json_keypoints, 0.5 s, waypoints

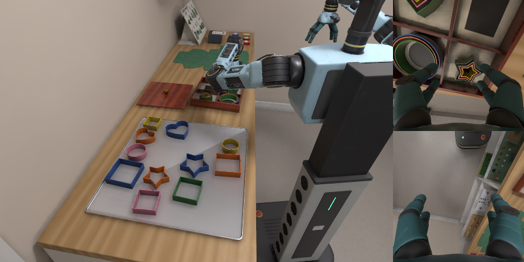R 541 -180 1160, 0 0 -100, 0 100 0, 112, tips 19 -66 131, 19 66 131, -19 66 131, -19 -66 131. L 543 270 935, 0 0 -100, 99 -11 0, 75, tips 18 46 131, 19 -45 131, -19 -45 131, -19 45 131. Base. Camera -682 568 1589, 78 -6 -63, -9 -100 0
{"right": {"points": [540.9, -180.5, 1280.4, 540.6, -246.3, 1160.4, 540.7, -114.6, 1160.5], "thumb": [18.6, -65.9, 131.2], "index": [18.6, 65.7, 131.2], "middle": [-18.6, 65.7, 131.2], "ring": [-18.6, -65.7, 131.2]}, "left": {"points": [543.6, 270.4, 1055.4, 590.4, 265.1, 935.4, 496.4, 275.1, 935.5], "thumb": [18.3, 45.9, 130.5], "index": [18.6, -44.9, 130.8], "middle": [-18.6, -45.1, 130.9], "ring": [-18.6, 45.1, 130.9]}, "base": [0.0, 0.0, 0.000]}

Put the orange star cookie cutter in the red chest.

{"right": {"points": [540.2, -179.2, 1280.9, 540.1, -245.3, 1161.0, 540.2, -113.6, 1160.8]}, "left": {"points": [393.3, 409.2, 1055.8, 441.1, 404.5, 935.7, 345.0, 413.0, 935.9], "thumb": [18.3, 46.6, 130.5], "index": [18.6, -46.1, 130.8], "middle": [-18.6, -46.3, 130.9], "ring": [-18.6, 46.3, 130.8]}, "base": [-0.2, 0.1, 0.000]}
